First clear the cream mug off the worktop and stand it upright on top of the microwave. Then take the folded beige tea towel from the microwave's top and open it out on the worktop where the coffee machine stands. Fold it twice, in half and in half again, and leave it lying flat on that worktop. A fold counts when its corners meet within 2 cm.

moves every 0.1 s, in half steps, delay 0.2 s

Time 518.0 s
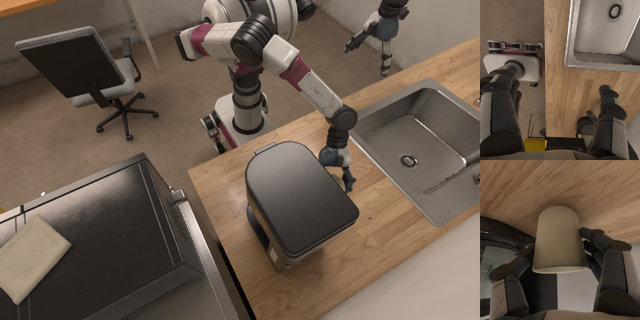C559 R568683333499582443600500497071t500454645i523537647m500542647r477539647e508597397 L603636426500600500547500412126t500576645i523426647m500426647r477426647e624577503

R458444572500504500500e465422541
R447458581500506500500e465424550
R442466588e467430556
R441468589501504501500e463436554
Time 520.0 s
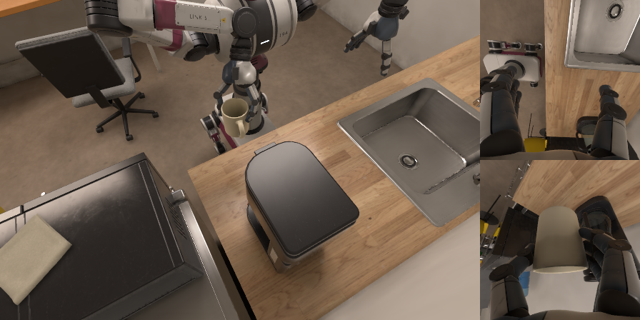C559 R492636370488582444598499478071t500454645i523537647m500542647r477539647e423574396 L602635426500600500547500412126t500576645i523426647m500426647r477426647e624577503

R411456449499508501500e423552515
R411458447499508501500e433562505
R412464442499510501500e446562501
R415468437499510501500e456552506
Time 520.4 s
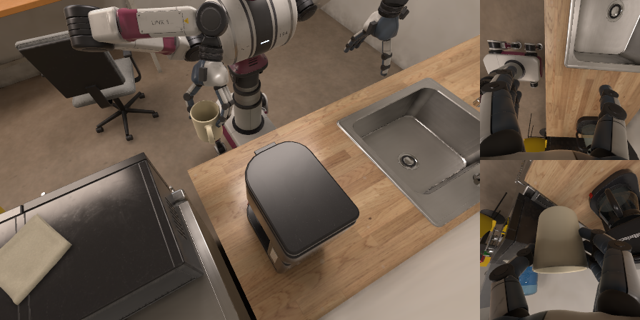C559 R475628361485582445596500474071t500454645i523537647m500542647r477539647e404586398 L602635426500600500547500412126t500576645i523426647m500426647r477426647e624577503

R418472428499508501500
R423478424499508501500
R426486419499510501500
R432490413499510501500
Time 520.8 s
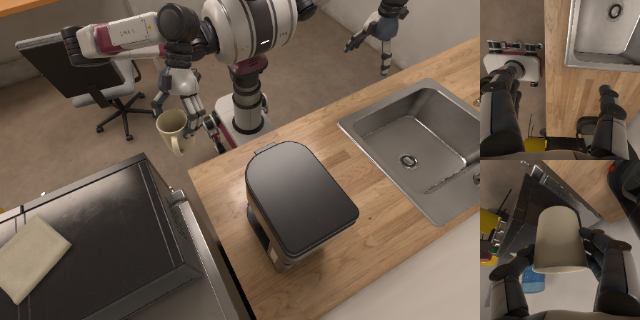C559 R457622348483583446595500468071t500454645i523537647m500542647r477539647e394597399 L602635426500600500547500412126t500576645i523426647m500426647r477426647e624577503

R437498408499508501500
R443504405497508503500
R447508404497508503500
R449510402499508501500e519502479
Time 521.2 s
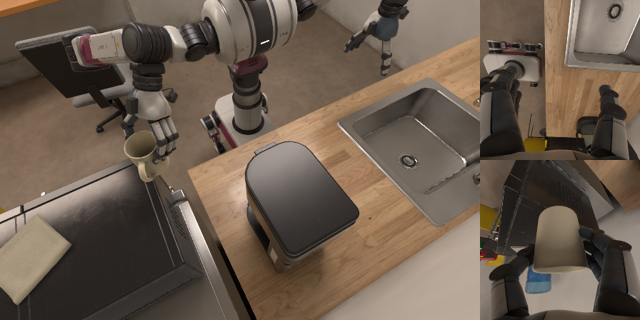C559 R441620327479583448592500462071t500454645i523537647m500542647r477539647e392602399 L602635426500600500547500412126t500576645i523426647m500426647r477426647e624577503

R450514404499508501500
R454524411497508500500
R468540437
R483552467
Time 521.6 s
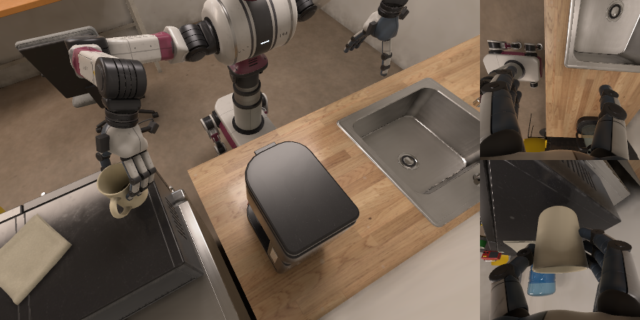C559 R430624307475583450590501456071t500454645i523537647m500542647r477539647e396601395 L602635426500600500547500412126t500576645i523426647m500426647r477426647e624577503

R492544488497500503500
R497528497
R500516500
R501514501
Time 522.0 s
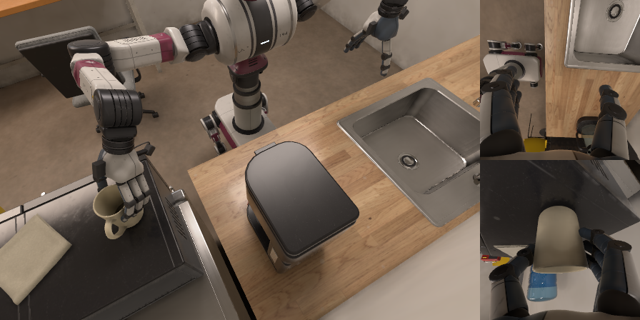C559 R426632300474582450589500455071t500454645i523537647m500542647r477539647e397604393 L602635426500600500547500412126t500576645i523426647m500426647r477426647e624577503

hold
R500510500
hold
hold
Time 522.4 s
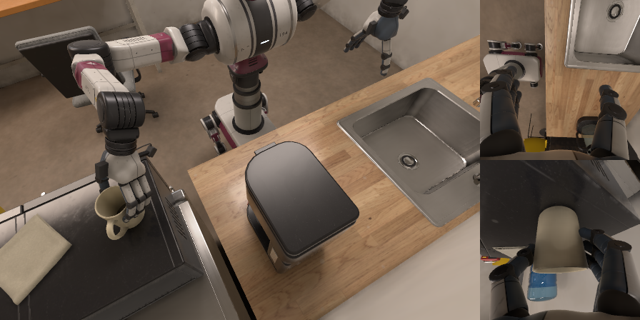C559 R427634300474582448589500455071t500454645i523537646m500542646r477539647e396605393 L602635426500600500547500412126t500576645i523426647m500426647r477426647e624577503

R500512500t500522497i500489498m500489499r500488498
Rt500507500i500496500m500496500r500496500
Rt500499500i500501500m500501500r500501500
Rt500498500i500502500m500502500r500502500
Rt500497500i500504500m500503500r500503500
Rt500496500i500505500m500504500r500504500
Rt500488500i500517500m500511500r500514500
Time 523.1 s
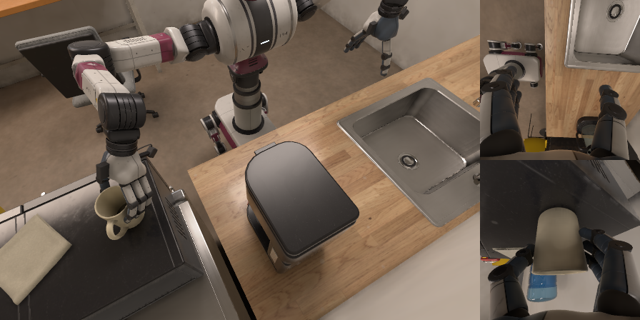C559 R427635300474582449589500455074t500452645i523538646m500544646r477541647e396605393 L603636426500600500547500412126t500576645i523426647m500426647r477426647e624577503

Rt500484500i500522500m500517500r500520500
Rt500489500i500518500m500514500
Rt500494500
Rt500498500r500503499
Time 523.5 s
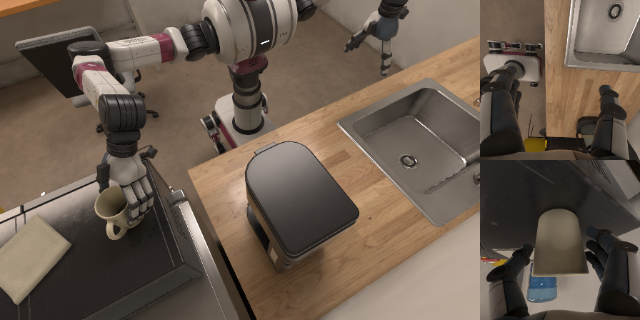C559 R427636300474582449589501455087t500445645i523548647m500551647r477549647e396605393 L602635426500600500547500412126t500576645i523426647m500426647r477426647e624577503

hold
hold
hold
R500494503
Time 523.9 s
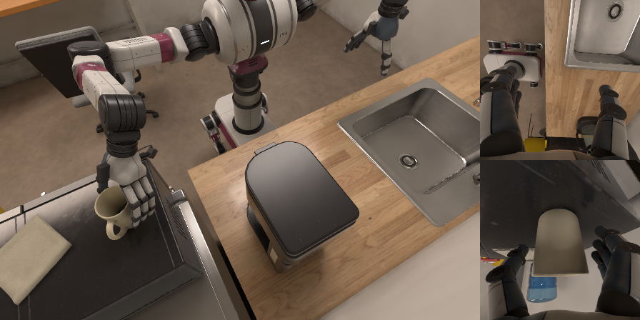C559 R427636300474582449589501455107t500437645i523562647m500562647r477562647e396605393 L602635426500600500547500412126t500576645i523426647m500426647r477426647e624577503

R505472511
R511448520
R513436526
R512434527e507480504
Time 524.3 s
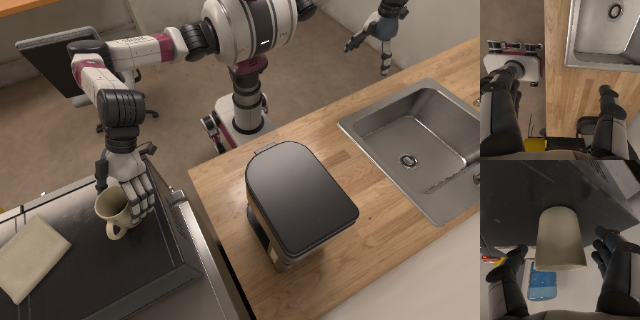C559 R427632302474582449589500455107t500437645i523562647m500562647r477562646e396604393 L602635426500600500547500412126t500576645i523426647m500426647r477426647e624577503

R498438527500502500500
R480444525500504500500
R447462517497506503500
R419486508496510504500
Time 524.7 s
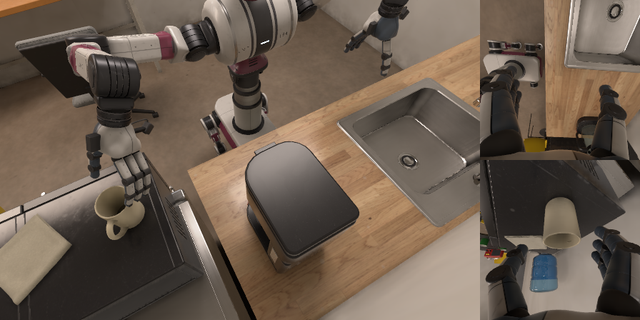C559 R428618308474582449589500455107t500437645i523562647m500562647r477562646e397600395 L603636426500600500547500412126t500576645i523426647m500426647r477426647e624577503

R405502502494510505500e466544510
R404506500496510507500e469558505
R402508502496510507500e471552508
R409506500494510505500e474544513
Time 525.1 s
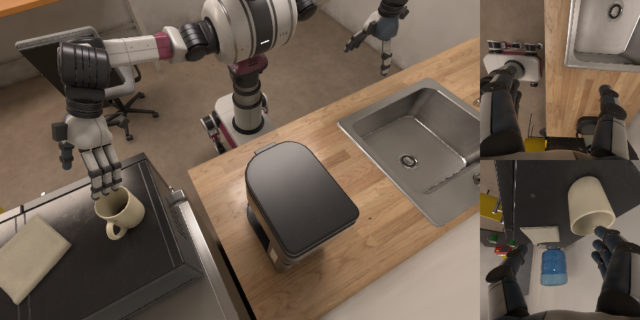C559 R414615309469580448587501450107t500437645i523562647m500562647r477562646e391604398 L602635426500600500547500412126t500576645i523426647m500426647r477426647e624577503

R443502501496508504500e486526508
hold
R500500500
hold
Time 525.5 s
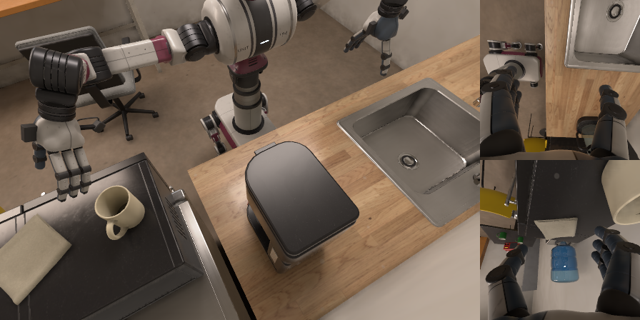C559 R396616310463577448583502444107t500437645i523562647m500562647r477562646e386613400 L602635426500600500547500412126t500576645i523426647m500426647r477426647e624577503

hold
Rt500498500i500507499m500502500r500507499
Rt500494501i500518496m500506501r500516497
Rt500491501i500532489m500510500r500531489
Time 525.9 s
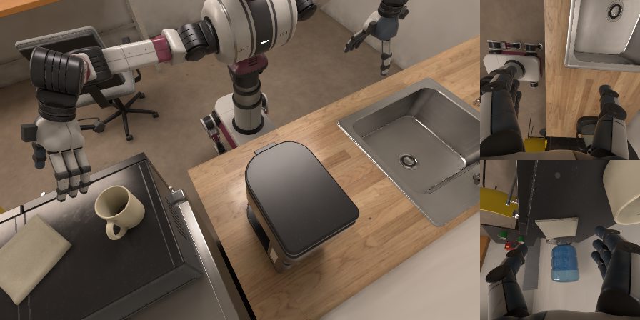C559 R396616310463577448583502444107t500437645i523562647m500562647r477562646e386613400 L602635426500600500547500412126t500576645i523426647m500426647r477426647e624577503

Rt500492501i500531486m500510500r500529487
Rt500495500r500522488
Rt500496499i500512491
Rr500505496
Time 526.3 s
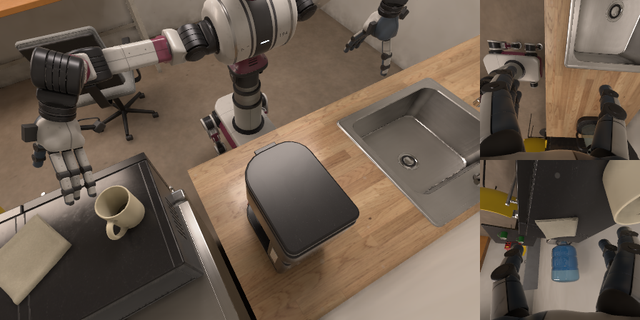C559 R396616310463577448583502444126t500428646i523594636m500573647r477592636e386613400 L602635426500600500547500412126t500576645i523426647m500426647r477426647e624577503

Rr500505496
R495500494t500504500m500496500
R470500465500498500500t500512500m500488500r500503498
R444502435
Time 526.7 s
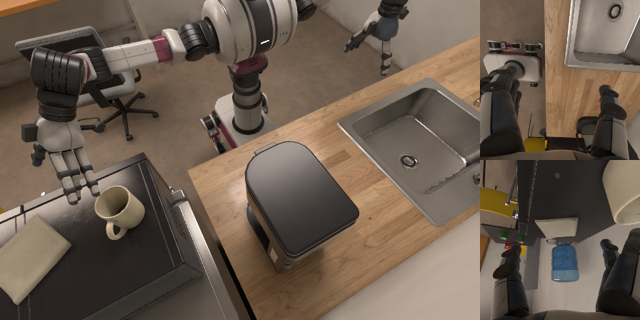C559 R396616310463577448583502444126t500425645i523602630m500574647r477601630e386613400 L602635426500600500547500412126t500576645i523426647m500426647r477426647e624577503

R433514423500496500500t500510499m500490499
R434528425t500507499m500490499
R448546442t500506500m500489500
R464562457t500506500m500489500
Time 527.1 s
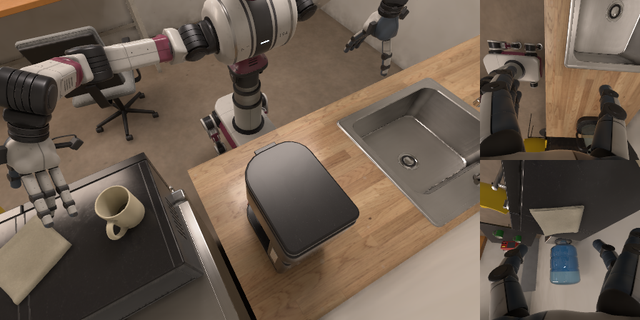C559 R384618297464578448584502446105t500437645i523602630m500560647r477603629e390610397 L602635426500600500547500412126t500576645i523426647m500426647r477426647e624577503

R475574468t500506500m500494500
R482574475t500507500m500496500
R490548487t500502500
Rt500504501i500499501m500487500r500498501
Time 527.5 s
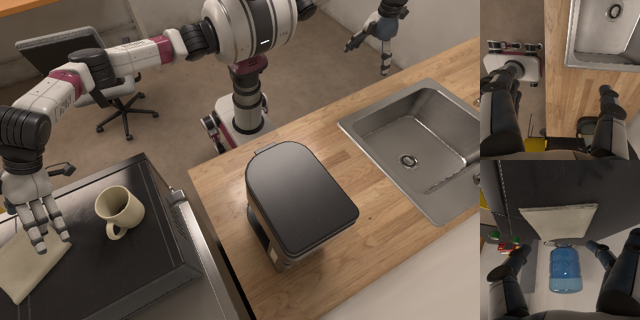C559 R377629288464577448584502446089t500443645i523602630m500550647r477603629e393611394 L602635426500600500547500412126t500576645i523426647m500426647r477426647e624577503

Rt500501500i500500499m500499500r500499500
Rt500504500r500500499
R500502500500498500500t500504499i500501499
Ri500504496r500501500
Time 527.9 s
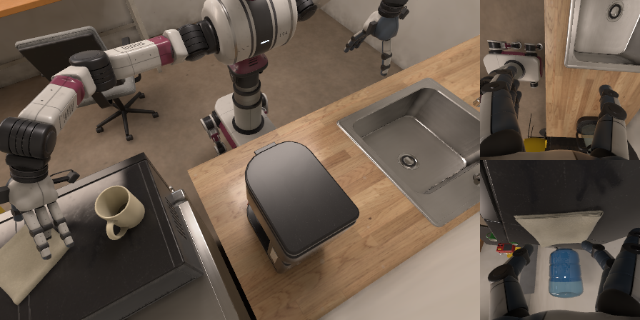C559 R376635287464577447584502446079t500447646i523601630m500544647r477601630e392613394 L603635426500600500547500412126t500576645i523426647m500426647r477426647e624577503

Ri500504496r500500501
R499500499501500499500r500500501
R495514494512500492500i500504497
R493526490523500486500
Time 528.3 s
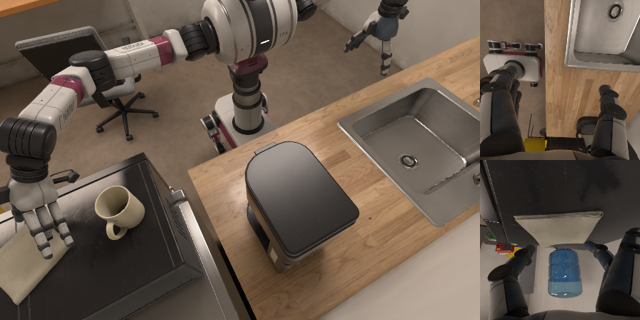C559 R376636287465577447585502447079t500450645i523600631m500547647r477603629e392613394 L602635426500600500547500412126t500576645i523426647m500426647r477426647e624577503

R497530491520500486500i500503497r500501499
R500530494512500492500i500501499
R497530500
R497528500501500499500
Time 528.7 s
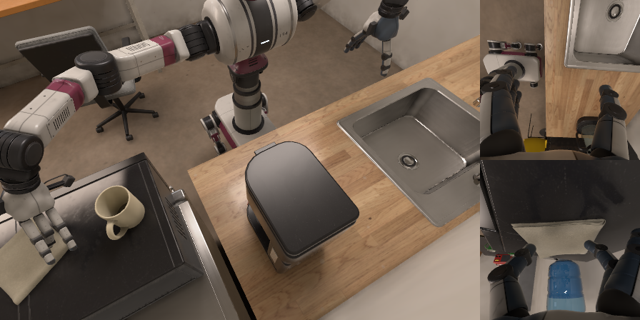C559 R375640285471585456585502447079t500451645i523603629m500548647r477601630e399610388 L603636426500600500547500412126t500576645i523426647m500426647r477426647e624577503

R500518500501500499500
hold
hold
hold
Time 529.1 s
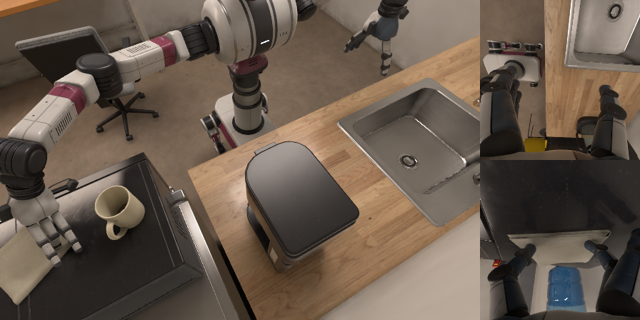C559 R375646285472587459585502447079t500451645i523603629m500547647r477602630e400612387 L603635426500600500547500412126t500576645i523426647m500426647r477426647e624577503

Rm500501500
hold
R500502500
R500504500
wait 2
R499504499
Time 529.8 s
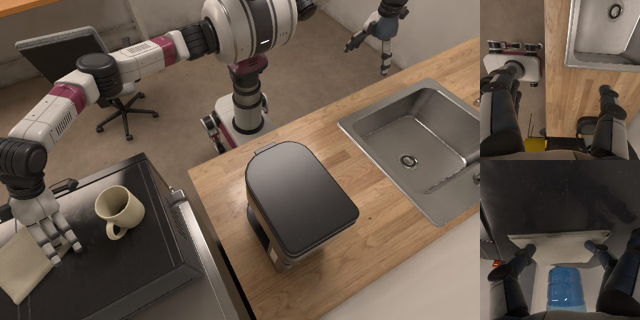C559 R375646285473587458585501447079t500451645i523603629m500548646r477602630e400612387 L602635426500600500547500412126t500576645i523426647m500426647r477426647e624577503

Rt500504500m500496500r500501499
Rm500495500
Rt500504500m500495500
Rt500503500m500494500
Rt500503500
Rm500494500
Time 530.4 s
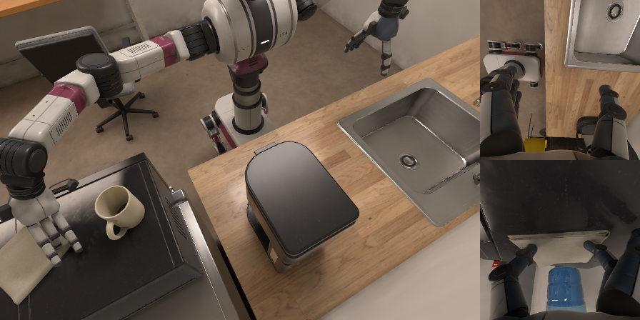C559 R375646285473587458585501447073t500454645i523603629m500545646r477601631e400612387 L603635426500600500547500412126t500576645i523426647m500426647r477426647e624577503

Rt500498500
Rt500497500m500495500
Rm500495500
Rm500495501
Rm500495501
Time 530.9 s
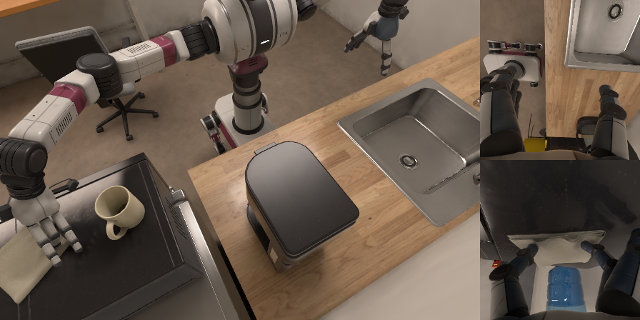C559 R375646285473587458585501447070t500453645i523603629m500540646r477601631e400612387 L603635426500600500547500412126t500576645i523426647m500426647r477426647e624577503

Rm500495500
Rm500495500
Rm500495500
Rm500495500
hold
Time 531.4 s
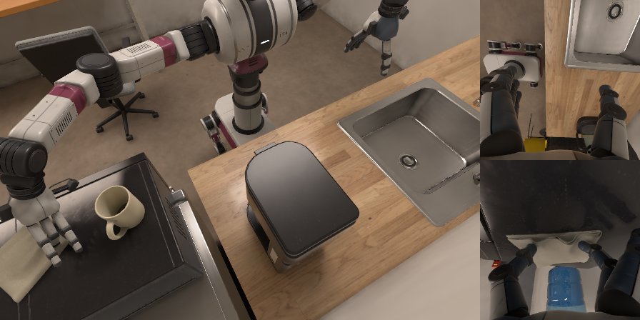C559 R375646285473587458585501447067t500452645i523603629m500537646r477601631e400612387 L603635426500600500547500412126t500576645i523426647m500426647r477426647e624577503

Rm500495500
hold
Rm500495500
hold
Rm500495500
hold
Rm500496500
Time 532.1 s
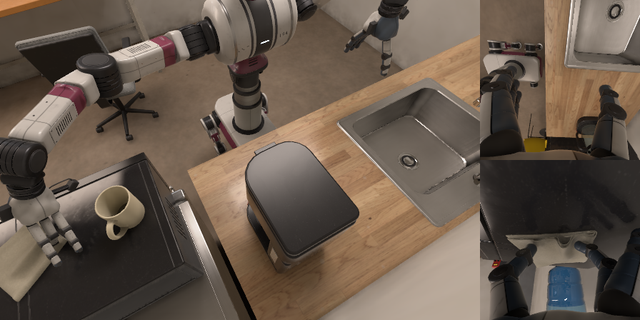C559 R375646285473587458585501447061t500452645i523603629m500531646r477601631e400612387 L603635426500600500547500412126t500576645i523426647m500426647r477426647e624577503

Rm500496500
Rm500496500
Rm500496500
Rm500496500
Rm500496500
Rm500496500
hold
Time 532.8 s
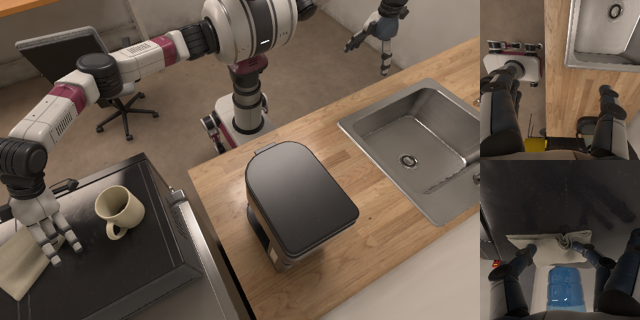C559 R375646285473587458585501447056t500452645i523603629m500526646r477601631e400612387 L603635426500600500547500412126t500576645i523426647m500426647r477426647e624577503

Rm500496500
hold
Rm500497501
Rm500497501
Rm500497501
Rm500496500
Rm500495500
Rm500495500
Rm500495500
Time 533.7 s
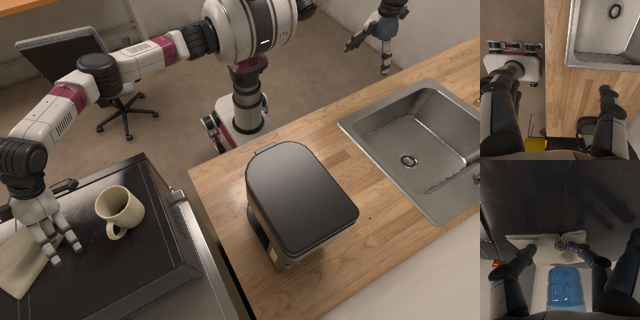C559 R375646285473587458585501447049t500452645i523603629m500518647r477601631e400612387 L603635426500600500547500412126t500576645i523426647m500426647r477426647e624577503

Rm500495500
Rm500496500
Rm500496500
Rm500496500
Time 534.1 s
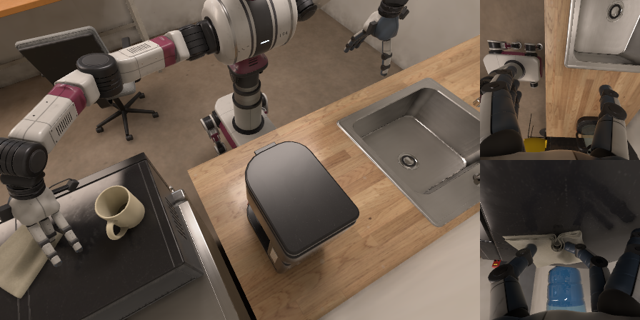C559 R375646285473587458585501447043t500452645i523603629m500513646r477601631e400612387 L603635426500600500547500412126t500576645i523426647m500426647r477426647e624577503

Rm500496500
Rm500496500
Rm500496500
Rm500496500
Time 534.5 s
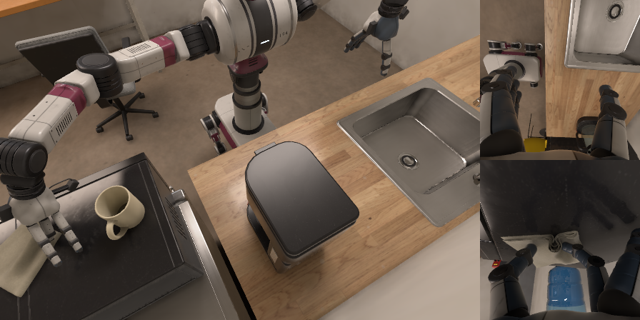C559 R375646285473587458585501447039t500452645i523603629m500509646r477601631e400612387 L603635426500600500547500412126t500576645i523426647m500426647r477426647e624577503

hold
Rm500496500
Rm500496501
hold
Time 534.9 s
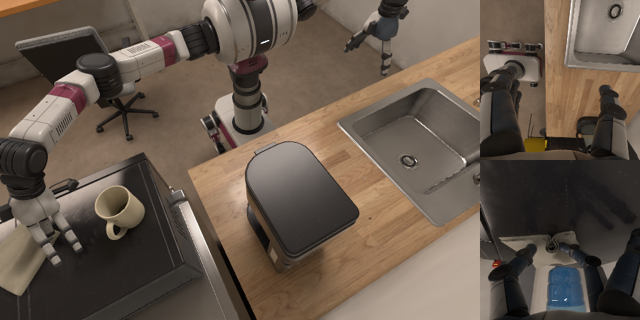C559 R375646285473587458585502447035t500452645i523603629m500504646r477601631e400612387 L603635426500600500547500412126t500576645i523426647m500426647r477426647e624577503

Rt500505500i500499501m500497498
Rt500513499i500495504m500488493r500499501
Rt500519498i500494505m500481488r500496504
Rt500518498i500494505m500481489r500493506
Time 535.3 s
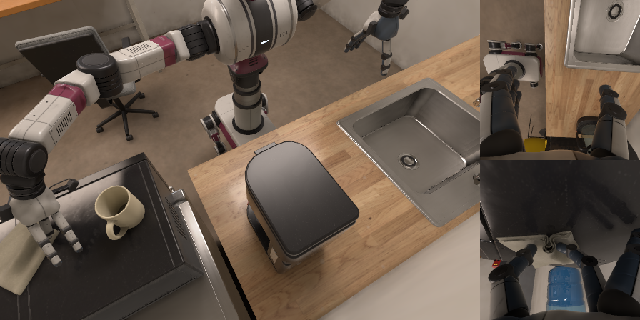C559 R375646285472587458585502447031t500452645i523603629m500501646r477601631e400612387 L603635426500600500547500412126t500576645i523426647m500426647r477426647e624577503

Rt500515498i500494505m500486493r500492506
Rt500513498i500494505m500492497r500494505
Ri500493505r500494504
Rt500513498r500494504
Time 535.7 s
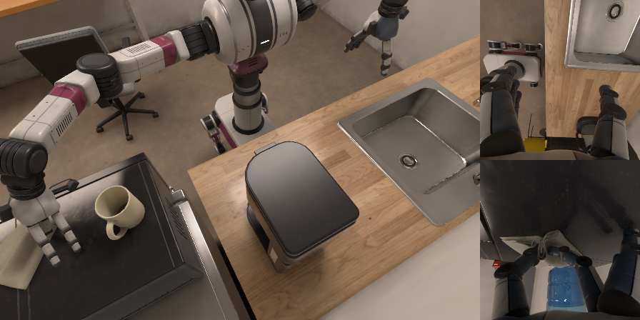C559 R375646285472587459585502447002t500466644i523596635m500486638r477594637e400612387 L603635426500600500547500412126t500576645i523426647m500426647r477426647e624577503

R501492504i500493505m500492495
R507466519i500493504r500495503e484500515
R512444530t500511498i500493504m500494496e480492519
R515434536t500508498m500497498
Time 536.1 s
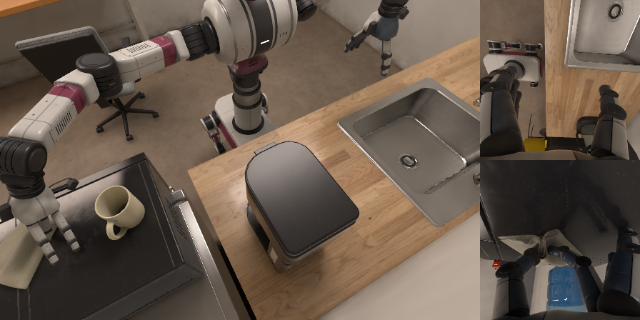C559 R376645286473587459585502447002t500467645i523590639m500487639r477588641e400612387 L602635426500600500547500412126t500576645i523426647m500426647r477426647e624577503

R516434534t500510498i500495503m500495497r500497501
R516436532t500512497i500495503m500492495
R515436533m500491494r500497501
R516434534t500512497i500498501r500496502
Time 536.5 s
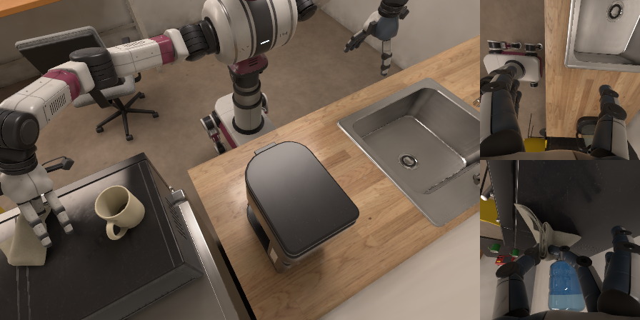C559 R379631293473587458585501447002t500468645i523584643m500487640r477584643e396609392 L603635426500600500547500412126t500576645i523426647m500426647r477426647e624577503

R516434534r500495502
R515436533
R512448527i500499500
R507472516
